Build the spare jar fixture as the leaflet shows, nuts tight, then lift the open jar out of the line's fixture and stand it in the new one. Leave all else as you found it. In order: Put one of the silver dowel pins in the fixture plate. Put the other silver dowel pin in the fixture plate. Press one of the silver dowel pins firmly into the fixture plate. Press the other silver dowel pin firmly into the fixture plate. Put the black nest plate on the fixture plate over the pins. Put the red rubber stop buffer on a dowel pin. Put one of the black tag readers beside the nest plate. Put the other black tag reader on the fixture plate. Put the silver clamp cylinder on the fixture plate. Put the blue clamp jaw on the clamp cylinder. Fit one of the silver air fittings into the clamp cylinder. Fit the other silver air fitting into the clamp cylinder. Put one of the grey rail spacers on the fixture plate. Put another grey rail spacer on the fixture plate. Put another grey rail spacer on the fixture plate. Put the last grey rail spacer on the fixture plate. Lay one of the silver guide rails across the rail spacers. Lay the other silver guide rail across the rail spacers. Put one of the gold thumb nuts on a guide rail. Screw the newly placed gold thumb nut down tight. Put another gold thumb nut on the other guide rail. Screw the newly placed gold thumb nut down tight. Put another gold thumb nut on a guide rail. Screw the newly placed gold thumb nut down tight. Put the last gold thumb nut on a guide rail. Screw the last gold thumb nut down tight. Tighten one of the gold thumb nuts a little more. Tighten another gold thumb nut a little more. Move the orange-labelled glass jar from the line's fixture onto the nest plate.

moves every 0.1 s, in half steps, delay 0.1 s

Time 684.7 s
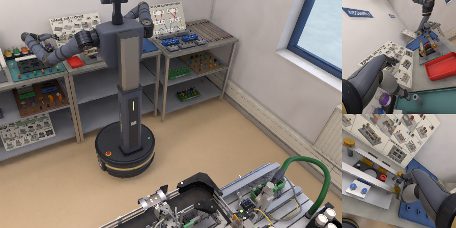C541 R390789787499600500455500589008t508531625i522563626m506545569r490542562l478541556e461705808 L287775760533586538444550434096t515512623i521394624m504394625r487393622l472396602e310760675

Rt510509497i494492497
Rt509510497
Rt504500500i498501500
Rt502497500i499504500
Rt501496500i499505500
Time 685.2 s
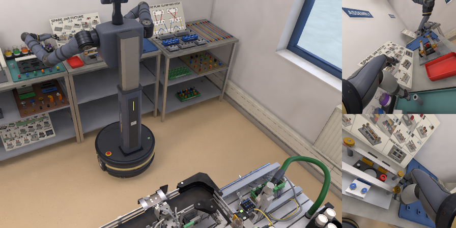C541 R390789787499600500455500589012t516528625i515566626m507545569r490542562l478541556e461705808 L287775760533586538444550434096t515512623i521394624m504394625r487393622l472396602e310760675

Rt498497500i502504500
Rt491499500i508501500
Rt485504500i514496500
Rt484507500i514493500
Rt491509500i509492500
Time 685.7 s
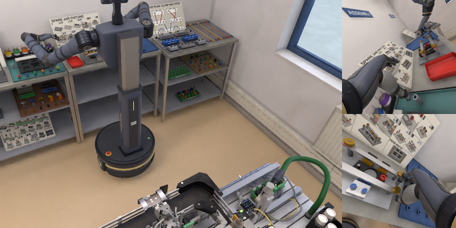C541 R390789787499600500455500589012t503528625i528566626m506545569r490542562l478541556e461705808 L287775760533586538444550434096t515512623i521394624m504394625r487393622l472396602e310760675

Rt500510499i501491499
Rt507511499i495489498
Rt508510499i494490497
Rt509505500i495493498
Ri495494498
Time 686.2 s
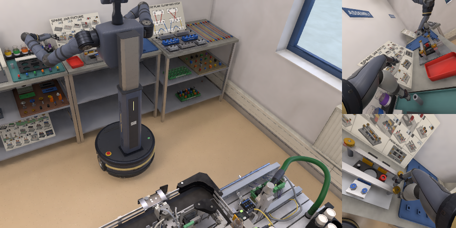C541 R390789787499600500455500589001t502536625i528559626m506545569r490542562l478541556e461705808 L287775760533586538444550434096t515512623i521394624m504394625r487393622l472396602e310760675

Rt510505499i495494497
Rt511506498i494494497
Rt511506498i493494497
Rt511507497i493493497
Rt511508497i494492497
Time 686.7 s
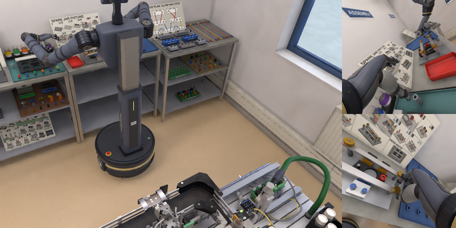C541 R390789787499600500455500589009t509531625i521564626m506545569r490542562l478541556e461705808 L287775760533586538444550434096t515512623i521394624m504394625r487393622l472396602e310760675

Ri496491497
Rt508510498i498491498
Rt503499500i498502500
Rt502496500i499505500
Rt500496500
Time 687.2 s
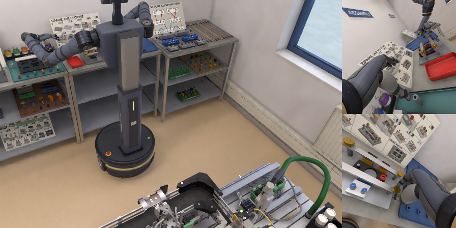C541 R390789787499600500455500589013t516528625i515566626m507545569r490542562l478541556e461705808 L287775760533586538444550434096t515512623i521394624m504394625r487393622l472396602e310760675

R500500500t494498500i505503500
Rt487502500i512498500
Rt484506500i515494500
Rt488508500i512492500
Rt496509499i504492499
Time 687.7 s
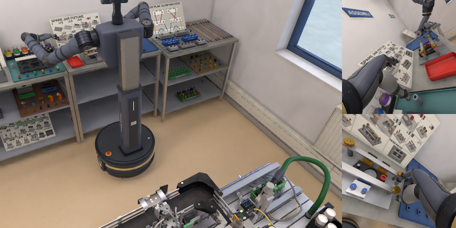C541 R390789787499600500455500589010t500530625i530564626m506545569r490542562l478541556e461705808 L287775760533586538444550434096t515512623i521394624m504394625r487393622l472396602e310760675

Rt504511499i497490498
Rt508511499i493489498
Rt509506500i495493498
Rt509505500i495493498
Rt509505499i495494497
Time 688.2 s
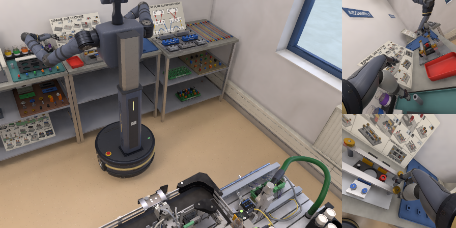C541 R390789787499600500455500589002t502535625i528560626m506545569r490542562l478541556e461705808 L287775760533586538444550434096t515512623i521394624m504394625r487393622l472396602e310760675

Rt510505498i494494497
Rt511506498i494494497
Rt511507498i493493497
Rt511508497i494492497
Rt510509497i494491497
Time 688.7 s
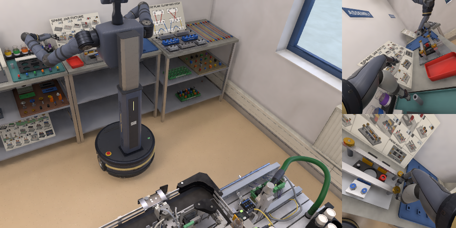C541 R390789787499600500455500589009t510530625i519564626m506545569r490542562l478541556e461705808 L287775760533586538444550434096t515512623i521394624m504394625r487393622l472396602e310760675

Rt509510497i497491498
Rt504500500i497501500
Rt502497500i499504500
Rt501496500i499505500
Rt497497500i503503500
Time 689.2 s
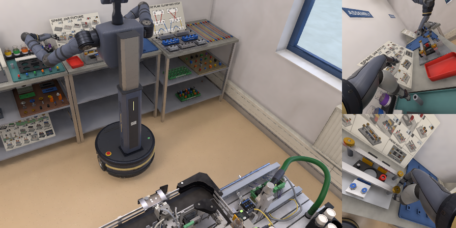C541 R390789787499600500455500589014t516527625i515568625m507545569r490542562l478541556e461705808 L287775760533586538444550434096t515512623i521394624m504394625r487393622l472396602e310760675

Rt490500500i510500500
Rt484504500i514495500
Rt485507500i514493500
Rt492509500i507492500
Rt502510499i500491498
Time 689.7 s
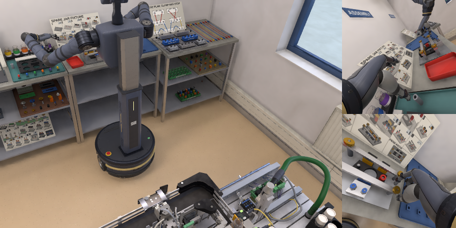C541 R390789787499600500455500589008t499531625i531563626m506545569r490542562l478541556e461705808 L287775760533586538444550434096t515512623i521394624m504394625r487393622l472396602e310760675

Rt508511499i495489497
Rt509507500i494492498
Rt509505500
Ri495494498
Rt509505499i494494497
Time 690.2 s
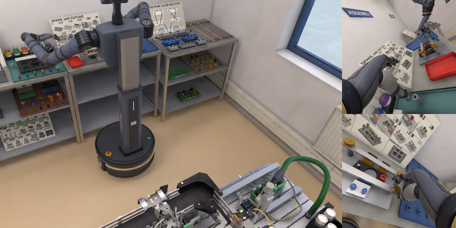C541 R390789787499600500455500589003t503534625i528560626m506545569r490542562l478541556e461705808 L287775760533586538444550434096t515512623i521394624m504394625r487393622l472396602e310760675

Rt510506498i494494497
Rt511506498i493493497
Rt511507497i493493497
Rt511509497i494492497
Rt509510497
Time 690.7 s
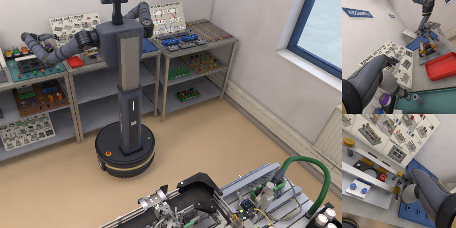C541 R390789787499600500455500589010t512530625i518564625m506545569r490542562l478541556e461705808 L287775760533586538444550434096t515512623i521394624m504394625r487393622l472396602e310760675

Rt505500500i498500500
Rt503498500i498503500
Rt502496500i498505500
Rt499497500i500504500
R500500500t493498500i507502500
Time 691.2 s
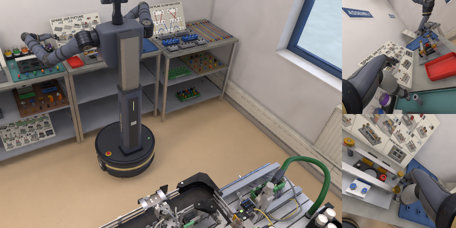C541 R390789787499600500455500589016t517526625i515569625m507545569r490542562l478541556e461705808 L287775760533586538444550434096t515512623i521394624m504394625r487393622l472396602e310760675

Rt486503500i513497500
Rt484507500i515493500
Rt489509500i510492500
Rt498509499i503491499
Rt506511499i496490498
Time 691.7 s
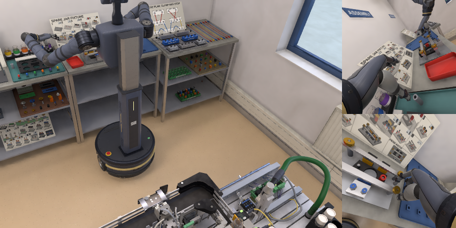C541 R390789787499600500455500589005t499533625i531561626m506545569r490542562l478541556e461705808 L287775760533586538444550434096t515512623i521394624m504394625r487393622l472396602e310760675

Rt508511499i494490497
Rt509506500i495493498
Rt509505500i495493498
Rt510505499i495494498
Rt510505498i494494497
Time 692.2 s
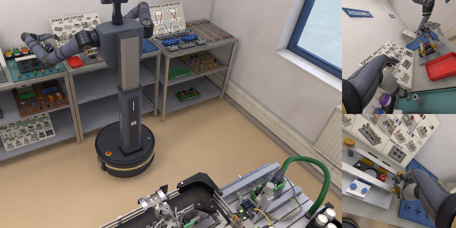C541 R390789787499600500455500589004t504534625i527561626m506545569r490542562l478541556e461705808 L287775760533586538444550434096t515512623i521394624m504394625r487393622l472396602e310760675

Rt511506498i493494497
Rt511507498i493493497
Rt511508497i493492497
Rt510509497
Rt508510497i497491498
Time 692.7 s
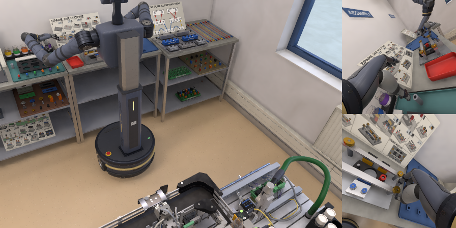C541 R390789787499600500455500589010t513529625i517564625m506545569r490542562l478541556e461706808 L287775760533586538444550434096t515512623i521394624m504394625r487393622l472396602e310760675

Rt503499500i498502500
Rt502496500i498505500
Ri499505500
Rt496497500i504503500
Rt488501500i511499500
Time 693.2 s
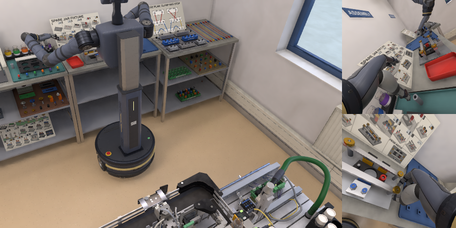C541 R390789787499600500455500589016t516526625i515569626m507545569r490542562l478541556e461705808 L287775760533586538444550434096t515512623i521394624m504394625r487393622l472396602e310760675

Rt483505500i515494500
Rt485508500i513493500
Rt494509499i505492499
Rt503511499i498491498
Rt509511499i494489498
